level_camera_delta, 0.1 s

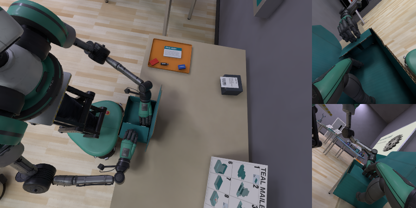R -104 901 113, 12 78 61, 14 -62 77, 55, tips 15 13 125, 21 83 126, 4 83 126, -12 81 122, -28 83 109. L -33 961 254, 1 100 -3, 4 3 100, 96, tips 15 9 122, 21 -105 124, 4 -105 126, -13 -107 121, -28 -104 102. Base. Camera 1756, 5 94 33, 100 -5 0

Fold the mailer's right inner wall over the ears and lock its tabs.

R501520497509500498498t500500499i500498500m500499500r500500500 L499511502503500501500t501499500i500500500m499500501r500501500l500500500 B500500500
